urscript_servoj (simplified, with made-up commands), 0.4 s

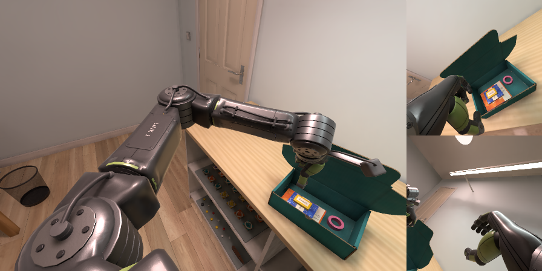R joints 58 113 -69 121 44 39 51, 398 -340 1238, 69 58 -43, 33 27 90, 44, tips 14 17 124, 21 77 125, 4 77 125, -12 77 122, -27 80 109. L joints 97 40 -92 110 60 -80 75, 521 126 1066, 0 1 -100, -100 -4 0, 28, tips 16 -17 107, 16 -77 107, 6 -44 74, -10 -40 66, -22 -39 59. Torso joints 472. Base. Head 49 36. Camera 80 64 1457, 54 61 -58, 75 -66 0
right: servoj([1.0156, 1.9780, -1.2010, 2.1120, 0.7760, 0.6878, 0.8954])
right: rq_move(137)
right: set_thumb([0.014, 0.017, 0.124])
right: set_index([0.021, 0.077, 0.125])
right: set_middle([0.004, 0.077, 0.125])
right: set_ring([-0.012, 0.077, 0.122])
right: set_little([-0.027, 0.080, 0.109])
left: servoj([1.6843, 0.6911, -1.6064, 1.9124, 1.0432, -1.3905, 1.3104])
left: rq_move(180)
left: set_thumb([0.016, -0.017, 0.107])
left: set_index([0.016, -0.077, 0.107])
left: set_middle([0.006, -0.044, 0.074])
left: set_ring([-0.010, -0.040, 0.066])
left: set_little([-0.022, -0.039, 0.059])
set_torso([0.472])
set_base([0.000, 0.000, 0.0000])
set_head([0.8508, 0.6201])

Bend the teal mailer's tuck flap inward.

right: servoj([1.0167, 1.9776, -1.2071, 2.1124, 0.7773, 0.6907, 0.8898])
right: rq_move(136)
right: set_thumb([0.015, 0.018, 0.124])
right: set_little([-0.027, 0.079, 0.109])
left: servoj([1.6906, 0.6173, -1.6195, 1.8723, 1.0408, -1.3970, 1.3464])
left: set_thumb([0.016, -0.016, 0.107])
left: set_index([0.016, -0.077, 0.108])
left: set_little([-0.021, -0.039, 0.059])
set_torso([0.473])
set_base([-0.005, 0.020, 0.0046])
